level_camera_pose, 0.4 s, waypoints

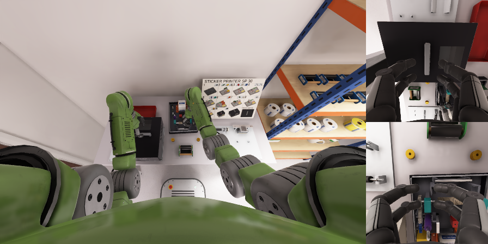R 61 755 414, 2 98 -20, -100 1 -5, 25, tips 19 -21 130, 18 20 131, -18 20 130, -18 -20 131. L -253 636 313, 0 100 0, 0 0 100, 46, tips 18 31 147, 18 -31 146, -18 -31 147, -18 31 146. Base. Head 0 60. Camera 824, 0 87 50, 100 0 0
R515689354502598480400501495025t500500500i500500500m500500500r500500500 L437659328500600500500500600046t500500500i500500500m500500500r500500500 B500500500 E500500

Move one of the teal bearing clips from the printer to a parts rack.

R515691354502598480400501495024i500500499 Li500499500m500499500
